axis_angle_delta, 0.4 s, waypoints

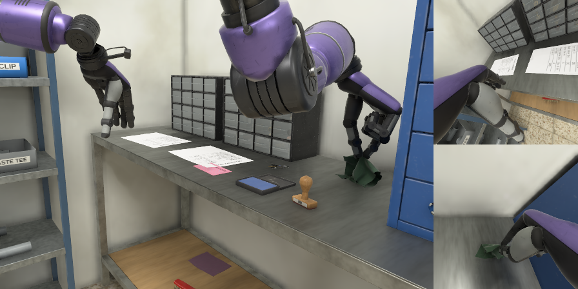R 662 -831 976, 1 8 -100, 2 -100 -8, 0, tips 26 71 216, 29 95 218, 12 78 110, -18 75 98, -39 73 89. L 764 -25 1008, 0 0 -100, -100 0 0, 168, tips 26 19 216, 37 -182 218, 7 -183 219, -22 -184 213, -49 -181 180. Camera -349 -502 1207, 97 11 -22, 11 -99 1

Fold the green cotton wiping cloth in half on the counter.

right position: 0.0 -0.3 0.2; rotation: 0.92 0.06 -0.39 9.7; gripper: 0.1; thumb: 0.2 1.7 -0.6; index: 0.3 -1.5 -0.5; middle: 0.0 0.0 0.0; ring: 0.0 0.1 -0.1; little: 0.1 -0.1 0.0
left position: 0.0 0.0 0.0; rotation: 0.83 0.52 -0.20 0.1
